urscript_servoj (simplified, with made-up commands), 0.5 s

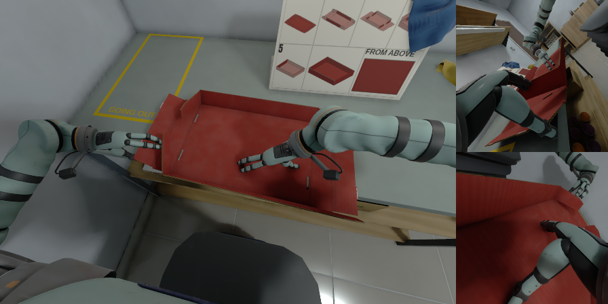R joints 79 56 -76 119 104 -54 -12, 393 -37 775, 1 0 -100, -19 98 0, 81, tips 11 -32 88, 23 117 86, -1 125 89. L joints -9 56 21 119 143 -78 -46, 361 302 827, 17 -48 -86, -29 81 -51, 81, tips 15 8 104, 18 -90 104, 3 -89 106. Torso joints 147. Base. Head 12 48. Camera 194 19 1237, 44 14 -89, 20 -98 -5
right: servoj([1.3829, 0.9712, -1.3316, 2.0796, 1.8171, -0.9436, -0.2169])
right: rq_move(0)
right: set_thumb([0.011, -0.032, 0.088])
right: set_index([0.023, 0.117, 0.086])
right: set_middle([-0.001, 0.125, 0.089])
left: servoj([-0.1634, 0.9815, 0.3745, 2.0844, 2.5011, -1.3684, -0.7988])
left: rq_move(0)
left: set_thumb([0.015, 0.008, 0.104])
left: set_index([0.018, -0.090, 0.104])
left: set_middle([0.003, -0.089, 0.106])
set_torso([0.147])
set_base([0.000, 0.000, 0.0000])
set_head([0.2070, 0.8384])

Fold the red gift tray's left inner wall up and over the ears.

right: servoj([1.3776, 0.9621, -1.3436, 2.0661, 1.7954, -0.9413, -0.1919])
right: rq_move(1)
right: set_thumb([0.012, -0.031, 0.089])
right: set_middle([-0.008, 0.110, 0.100])
left: servoj([-0.1369, 1.0248, 0.3927, 2.1367, 2.5005, -1.3200, -0.7265])
left: rq_move(45)
left: set_thumb([0.016, -0.005, 0.107])
left: set_index([0.018, -0.090, 0.103])
set_head([0.2043, 0.8379])
